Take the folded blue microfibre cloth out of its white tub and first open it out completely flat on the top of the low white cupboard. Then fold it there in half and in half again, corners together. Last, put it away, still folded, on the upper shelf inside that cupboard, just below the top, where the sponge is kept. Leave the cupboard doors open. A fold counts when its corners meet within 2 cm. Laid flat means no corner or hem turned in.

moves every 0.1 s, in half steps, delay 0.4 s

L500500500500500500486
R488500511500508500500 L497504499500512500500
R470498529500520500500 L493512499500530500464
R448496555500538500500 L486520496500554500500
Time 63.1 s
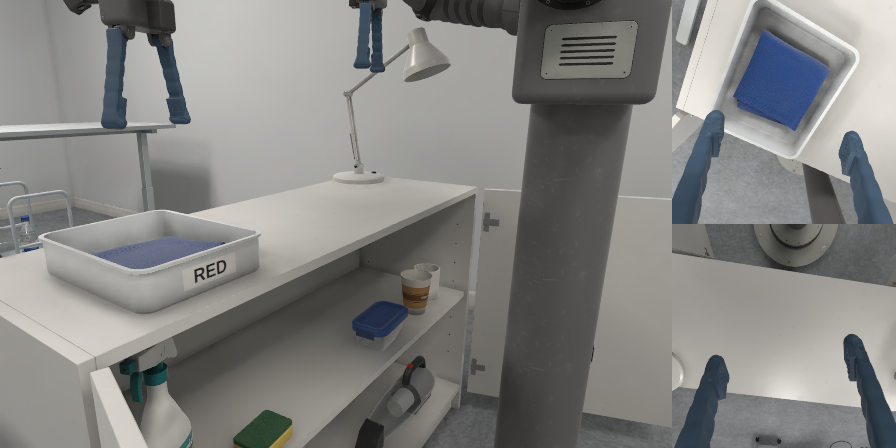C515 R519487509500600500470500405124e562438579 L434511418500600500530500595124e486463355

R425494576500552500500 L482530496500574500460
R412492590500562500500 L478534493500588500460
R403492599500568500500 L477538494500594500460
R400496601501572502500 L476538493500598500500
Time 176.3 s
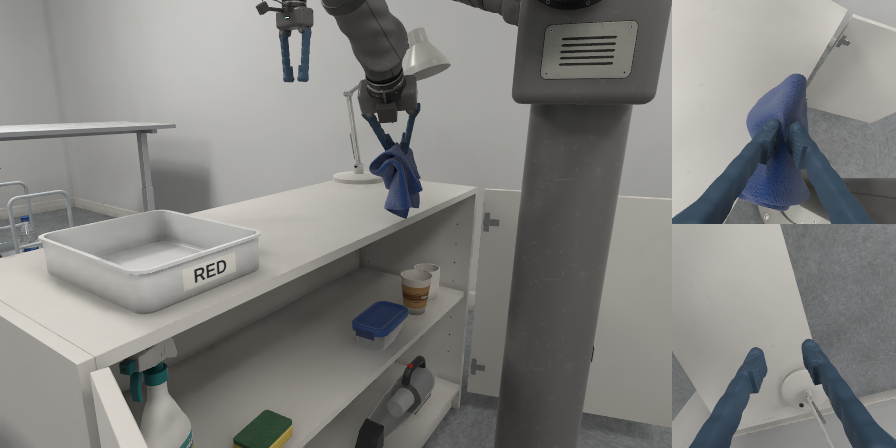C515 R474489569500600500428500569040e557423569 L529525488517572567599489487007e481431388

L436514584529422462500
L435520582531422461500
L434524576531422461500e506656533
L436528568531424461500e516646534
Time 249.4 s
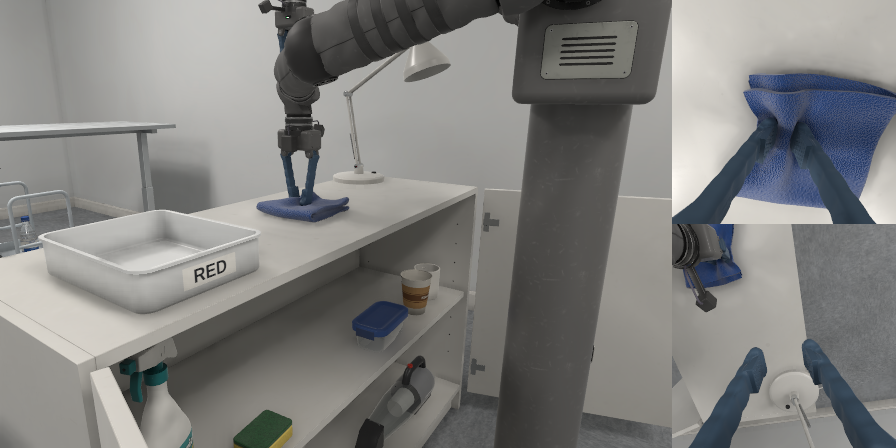C515 R474489569500600500419500558040e557422569 L479562518500600500580500440016e493484436

L502504499500500500494
L502502499500500500494
L504484495
L509460491
L516428487
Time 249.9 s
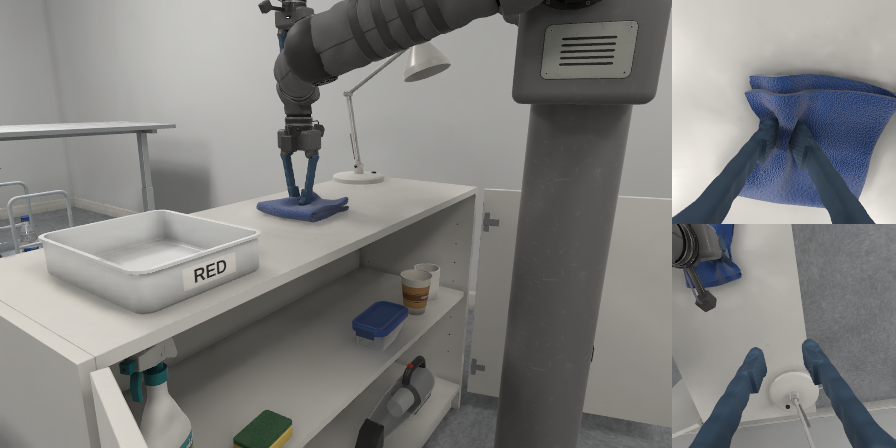C515 R474489569500600500419500558040e557422569 L479562518500600500580500440012e492484436

L519400485
L523384483
L525382482
L520394482
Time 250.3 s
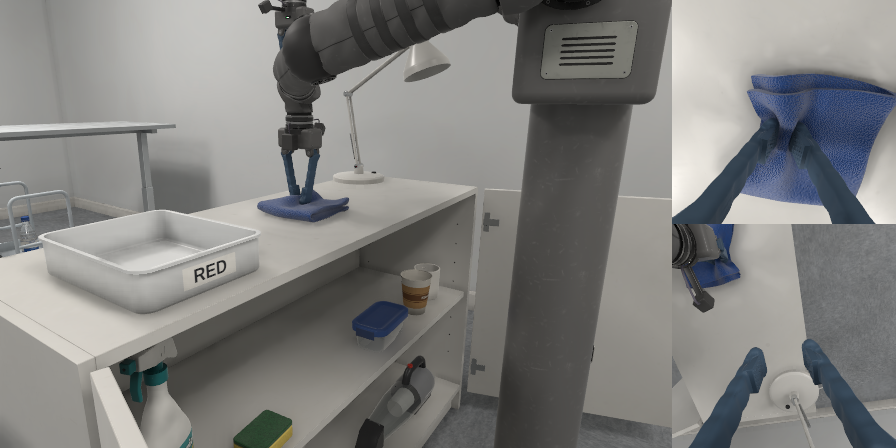C515 R474489569500600500419500558040e557422569 L480559517500600500580501440011e491482434

L518414486
L511444492
L506470494
hold
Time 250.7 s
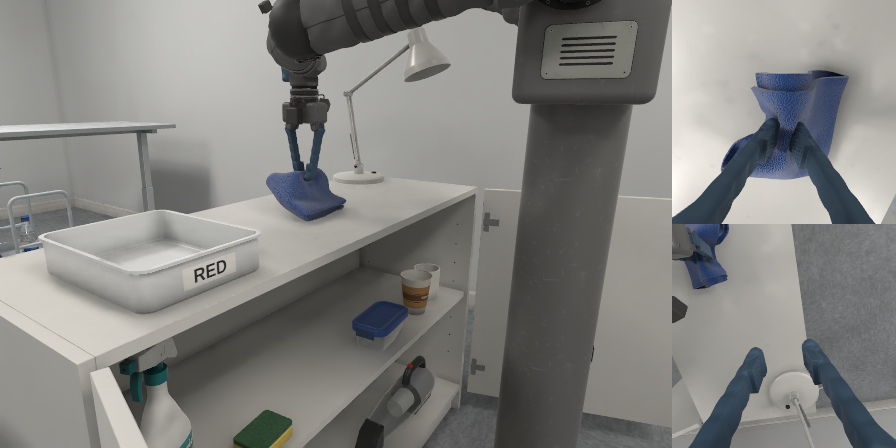C515 R474489569500600500419500558040e557422569 L483542515499600501580501440011e486472430

hold
hold
hold
hold
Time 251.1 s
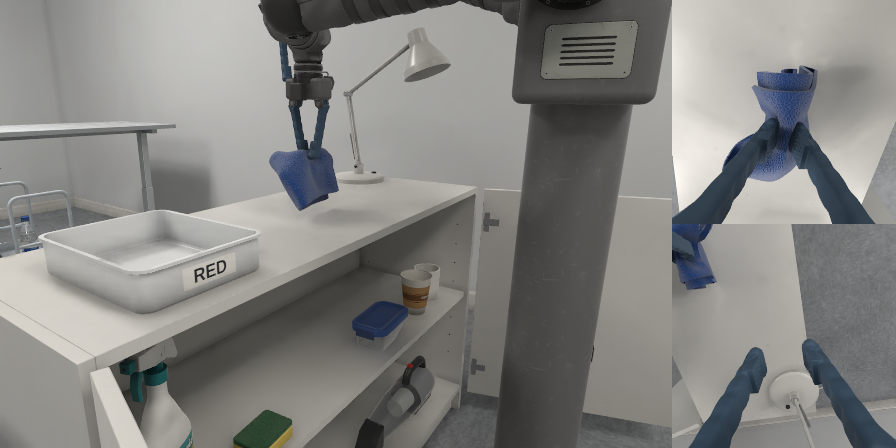C515 R474489569500600500419500558040e557422569 L485533513500600500580500440011e485467430

hold
hold
hold
hold
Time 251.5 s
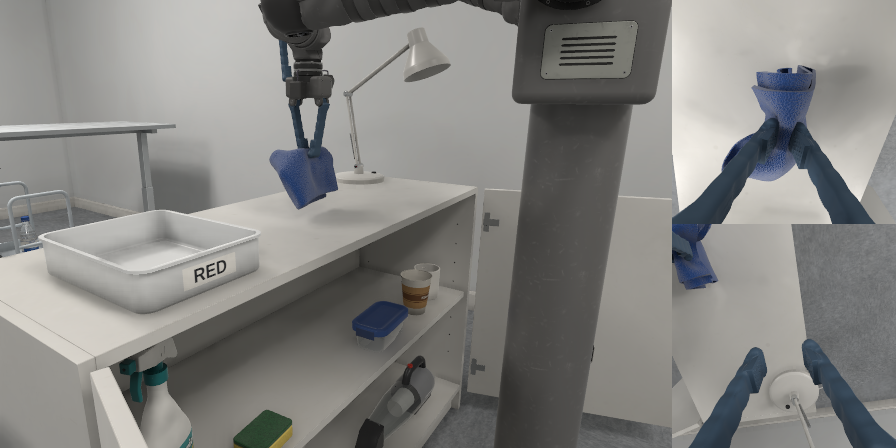C515 R474489569500600500419500558040e557422569 L485533513500600500580500440011e485467430

hold
hold
hold
hold
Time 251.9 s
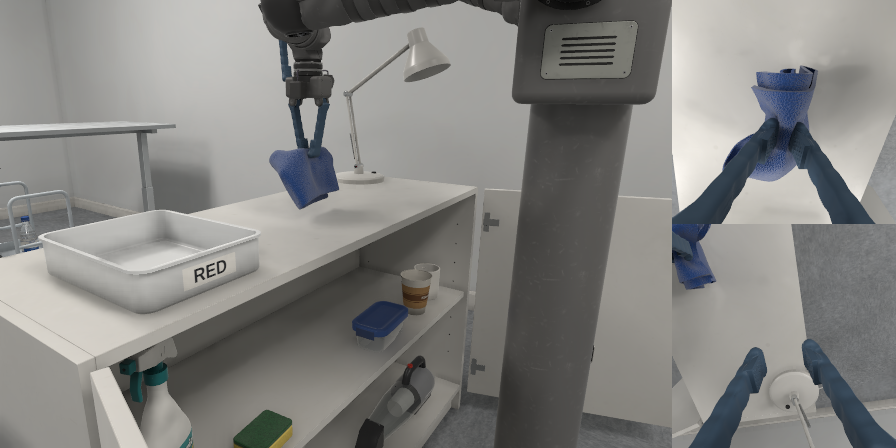C515 R474489569500600500419500558040e557422569 L485533513500600500580500440011e485467430

hold
hold
hold
hold
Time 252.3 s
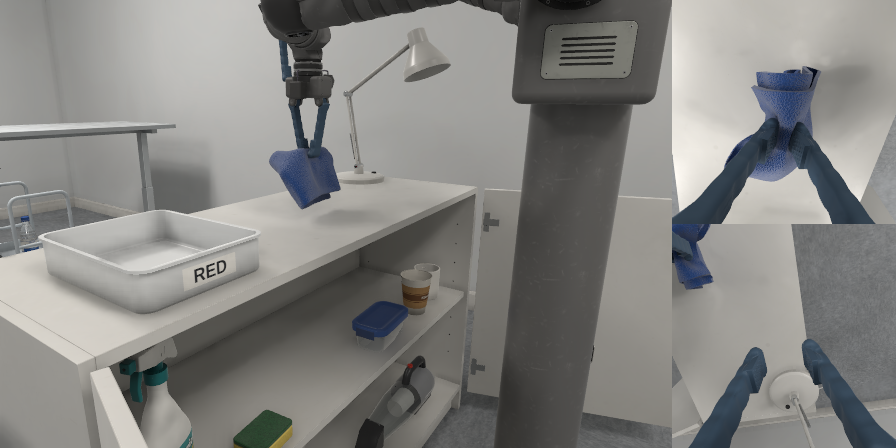C515 R474489569500600500419500558040e557422569 L485533513500600500580500440011e485467430

hold
hold
hold
hold
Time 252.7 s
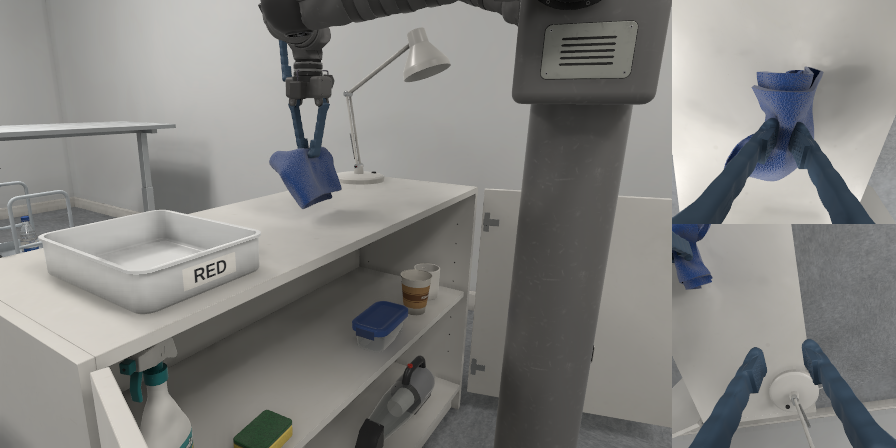C515 R474489569500600500419500558040e557422569 L485533513500600500580500440011e485467430

hold
hold
hold
hold
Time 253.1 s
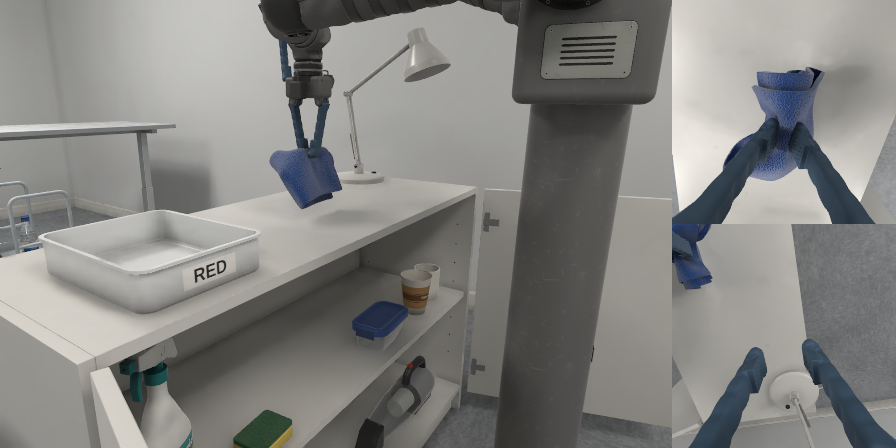C515 R474489569500600500419500558040e557422569 L485533513500600500580500440011e485467430

hold
hold
hold
hold
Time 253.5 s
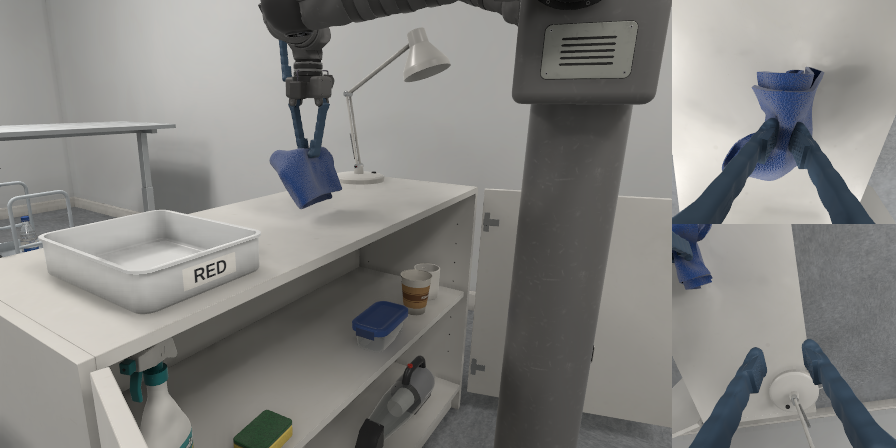C515 R474489569500600500419500558040e557422569 L485533513500600500580500440011e485467430

hold
L510496490500520500500
L522494477500540500500
L537490462500566500500
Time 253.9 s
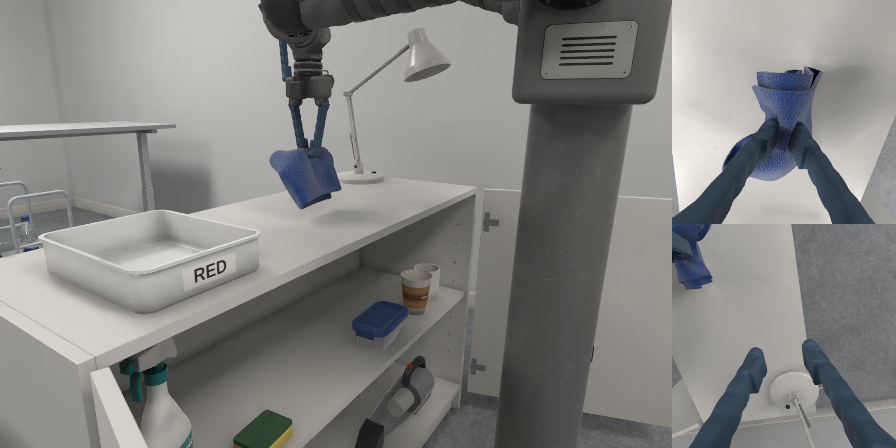C515 R474489569500600500419500558040e557422569 L485533513500600500580500440011e485467430

L544486451499584498500
L551484446497596499500
L553484442497602499500
L553484442497602499500
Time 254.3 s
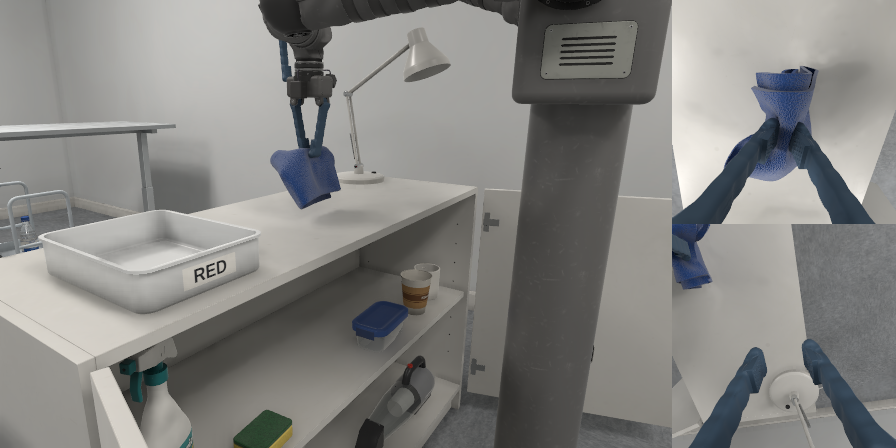C515 R474489569500600500419500558040e557422569 L487532511500600500573501431011e484468427

L553486442499602498500
L553486442499602498500
L553486442500602500500e495526462
L553486442498604501500e497528465
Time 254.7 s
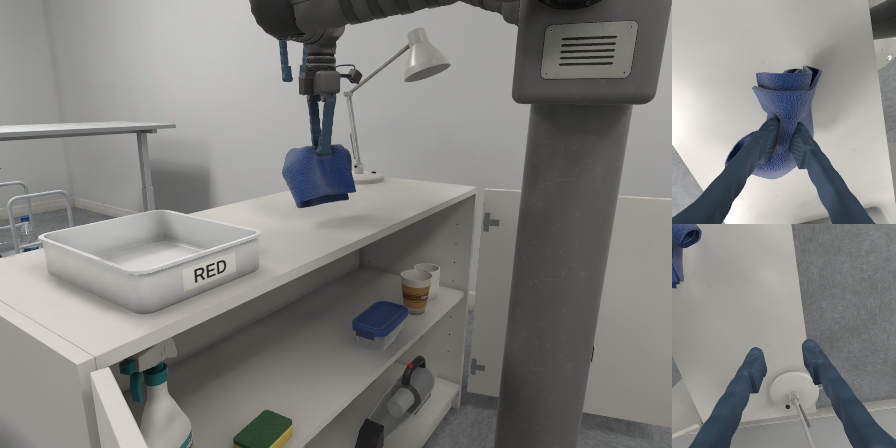C515 R474489569500600500419500558040e557422569 L494530503500600500532500405011e482470420

L553490442498604501500
L552494441497602499500
L556500439499602498500
L557506438499602498500
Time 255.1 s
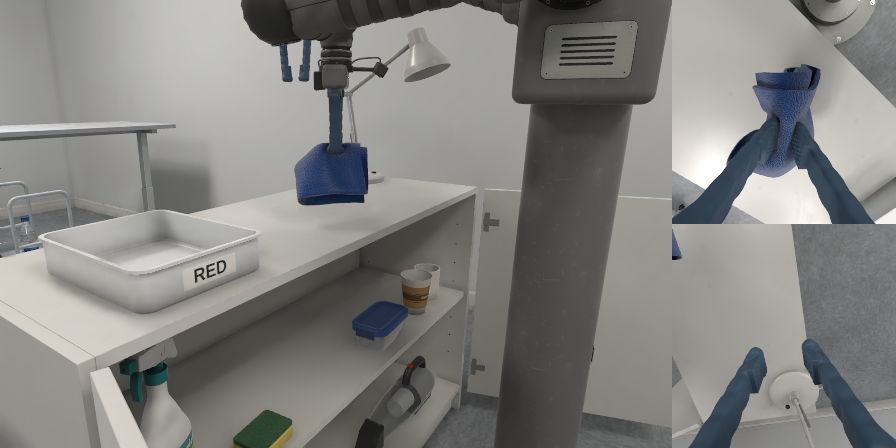C515 R474489569500600500419500558040e557422569 L501528496500600501485501401010e481472415

L562514433498602496500e508550464
L564520432498602496500
L564526429498602496500
L566528429498602496500
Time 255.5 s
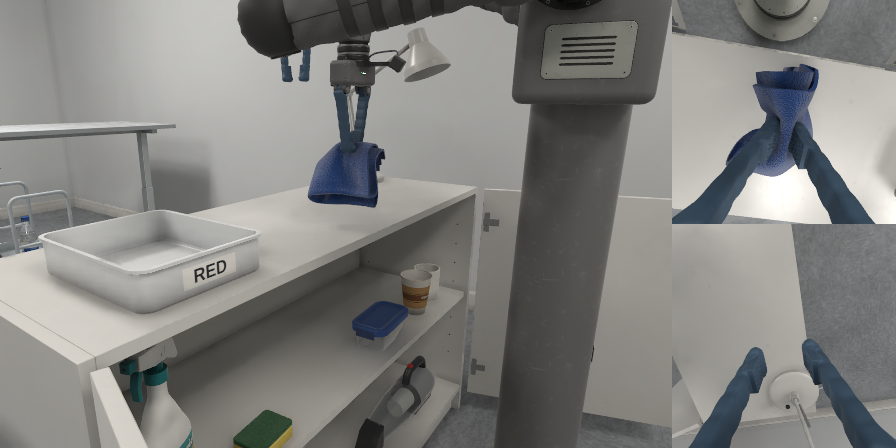C515 R474489569500600500419500558040e557422569 L510527485500600501431500427010e481478408

L564530429499602498500e521564466
L564532432501602497500e523564467
L561536436501602497495e521554466
L555546441499600498500e522550468
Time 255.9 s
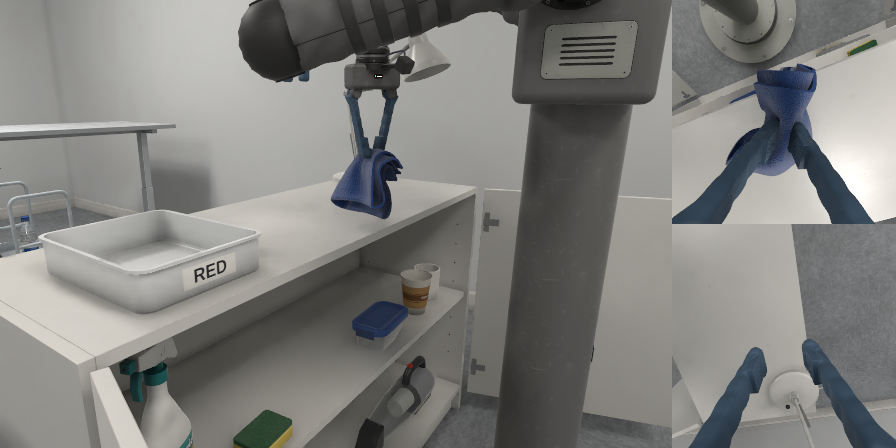C515 R474489569500600500419500558040e557422569 L519530476501600500406501467010e482485404

L549558447501592502500e524550464
L536586461507566512500e542576455
L525614471514538522500e559596441
L512636484520516528500e589624425
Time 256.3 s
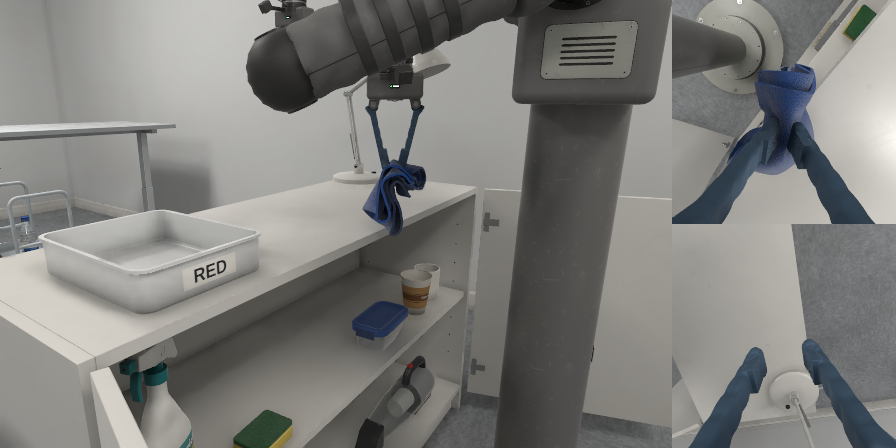C515 R474489569500600500419500558040e557422569 L530535464502600500404502526009e486496397

L504644495522506533500
L497648499525502534500
L492650502526502536500
L482650500527500538500
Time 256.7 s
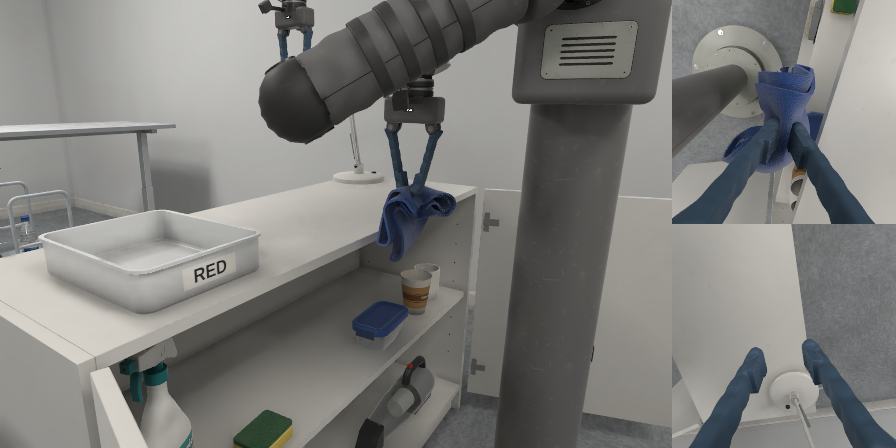C515 R474489569500600500419500558040e557422569 L535549458496600503418495557008e493509389

L470648503529500541500
L447640503534500547500
L428630505540502554500
L409618508543502559500
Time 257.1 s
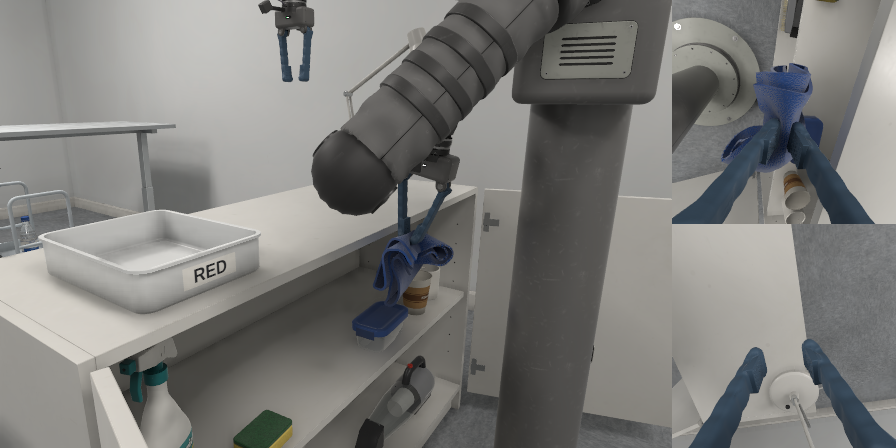C515 R474489569500600500419500558040e557422569 L535572458480597514421476556008e512526375

L396606513543504556500
L385592523536504546500
L376578534527504533500
L367562548518504522500
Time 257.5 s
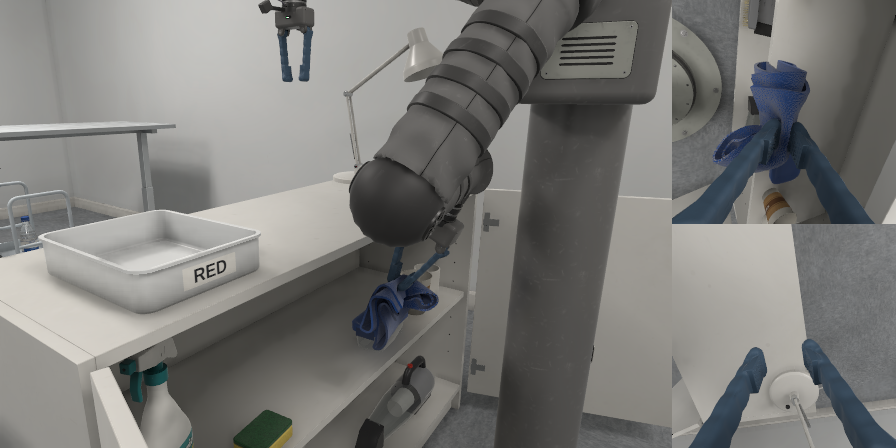C515 R474489569500600500419500558040e557422569 L527593459457586528430449549007e517527366

L362550555513502516500e458486561
L362544560510502510500
L367546557506500508500
L398566543499500498500
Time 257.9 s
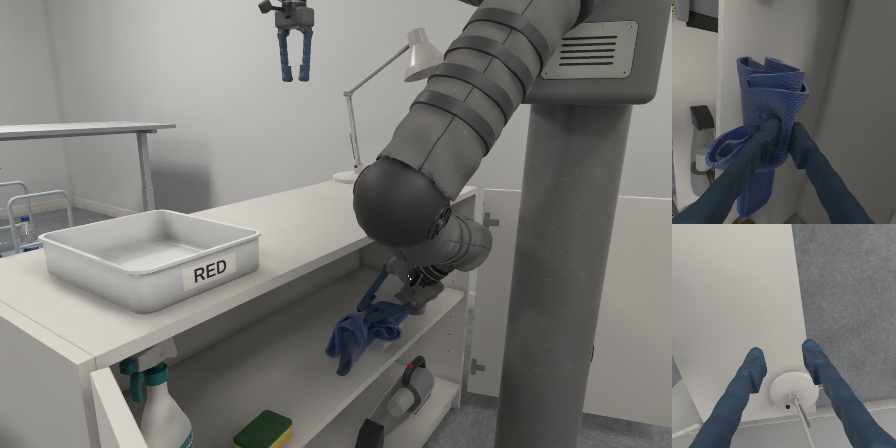C515 R474489568500600500419500558040e557422569 L513607461440568542444427540007e516527367

L442588522491500487500
L497594490483500477500
L544586463480500470500
L573572445478500467500
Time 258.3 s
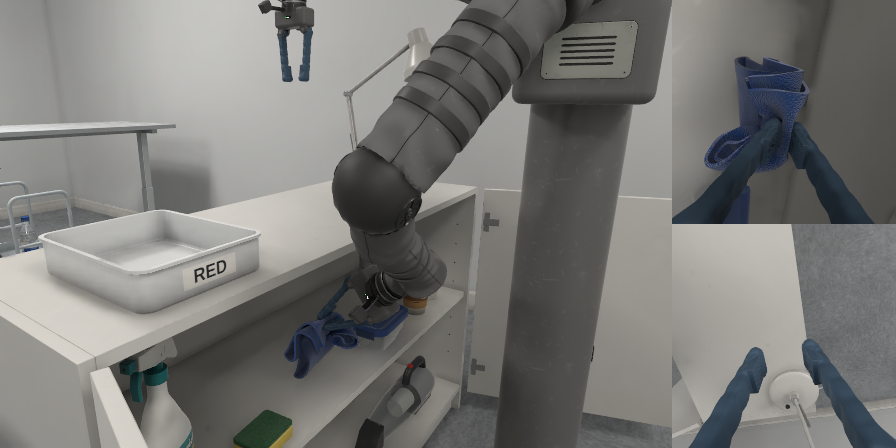C515 R474489569500600500419500558040e557422569 L492614470436561546451421536007e511525377

L587562438476500463500
L591556436472500460500
L589548437469500458500
L583540442470500457500
